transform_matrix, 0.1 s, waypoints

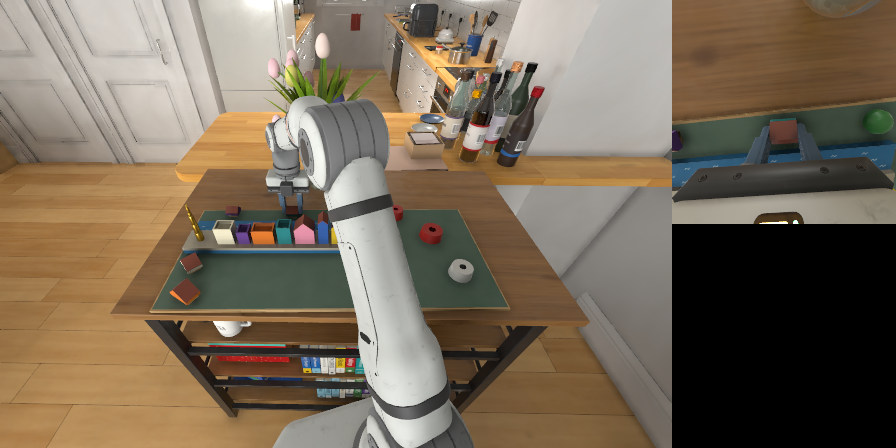R 662 83 33, 1 0 -100, -28 -96 0, 35. Base. Head -15 42. Camera 4 128 553, 72 -19 -67, -26 -97 0
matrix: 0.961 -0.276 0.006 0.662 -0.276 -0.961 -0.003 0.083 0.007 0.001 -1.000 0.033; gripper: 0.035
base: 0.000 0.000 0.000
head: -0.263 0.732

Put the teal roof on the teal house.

matrix: 0.961 -0.276 0.007 0.662 -0.276 -0.961 -0.002 0.083 0.007 0.000 -1.000 0.036; gripper: 0.025
base: 0.001 0.000 0.000
head: -0.256 0.729
